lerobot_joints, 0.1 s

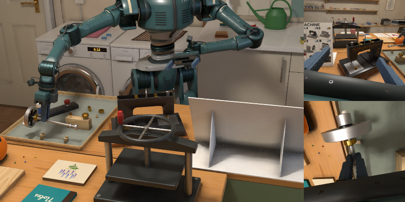R joints 62 68 -67 47 -104 72 -77, 451 -685 103, 8 -19 -98, -82 54 -18, 9. L joints 64 27 -103 125 -33 -62 -98, 414 -74 229, 76 -64 -6, -64 -74 -21, 110. Torso joints 497. Base. Camera 2088 -742 888, -87 27 -42, 31 95 -3
{"right_j1.pos": 61.9, "right_j2.pos": 68.4, "right_j3.pos": -67.0, "right_j4.pos": 47.1, "right_j5.pos": -104.0, "right_j6.pos": 72.2, "right_j7.pos": -76.8, "right_grip.pos": 8, "left_j1.pos": 63.5, "left_j2.pos": 27.4, "left_j3.pos": -102.6, "left_j4.pos": 125.5, "left_j5.pos": -32.6, "left_j6.pos": -62.0, "left_j7.pos": -98.0, "left_grip.pos": 100, "t1.pos": 496.5, "forward.pos": 0.0, "left.pos": 0.0, "turn_left.pos": 0.0}

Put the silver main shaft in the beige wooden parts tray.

{"right_j1.pos": 60.6, "right_j2.pos": 67.2, "right_j3.pos": -67.3, "right_j4.pos": 44.3, "right_j5.pos": -104.4, "right_j6.pos": 69.8, "right_j7.pos": -78.1, "right_grip.pos": 0, "left_j1.pos": 63.5, "left_j2.pos": 27.5, "left_j3.pos": -102.7, "left_j4.pos": 125.5, "left_j5.pos": -32.7, "left_j6.pos": -62.0, "left_j7.pos": -98.0, "left_grip.pos": 100, "t1.pos": 496.7, "forward.pos": 0.0, "left.pos": 0.0, "turn_left.pos": 0.0}
